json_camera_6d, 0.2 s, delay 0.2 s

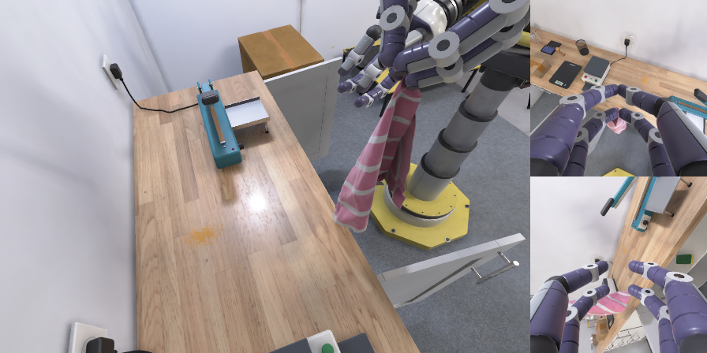R 213 -218 624, -76 65 2, 23 24 94, 41, tips 30 -33 235, 29 34 235, -29 33 235, -29 -33 235. L 169 -139 311, -46 80 38, -62 -60 50, 0, tips 29 7 235, 29 -11 235, -29 -12 235, -29 12 235. Camera 1469, -8 -60 -79
{"right": {"position": [0.213, -0.218, 0.624], "rotation": [-0.606, -0.722, 0.334, 0.234, 0.240, 0.942], "gripper": 0.041, "thumb": [0.030, -0.033, 0.235], "index": [0.029, 0.034, 0.235], "middle": [-0.029, 0.033, 0.235], "ring": [-0.029, -0.033, 0.235]}, "left": {"position": [0.169, -0.139, 0.311], "rotation": [-0.630, 0.005, -0.777, -0.624, -0.599, 0.502], "gripper": 0.000, "thumb": [0.029, 0.007, 0.235], "index": [0.029, -0.011, 0.235], "middle": [-0.029, -0.012, 0.235], "ring": [-0.029, 0.012, 0.235]}}

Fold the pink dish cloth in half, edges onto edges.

{"right": {"position": [0.243, -0.186, 0.633], "rotation": [-0.463, -0.528, 0.712, 0.484, 0.522, 0.702], "gripper": 0.040, "thumb": [0.030, -0.032, 0.235], "index": [0.029, 0.033, 0.235], "middle": [-0.029, 0.033, 0.235], "ring": [-0.029, -0.034, 0.235]}, "left": {"position": [0.155, -0.143, 0.307], "rotation": [-0.544, 0.164, -0.823, -0.777, -0.470, 0.420], "gripper": 0.000, "thumb": [0.029, -0.021, 0.219], "index": [0.029, 0.031, 0.211], "middle": [-0.029, 0.031, 0.211], "ring": [-0.029, -0.030, 0.211]}}
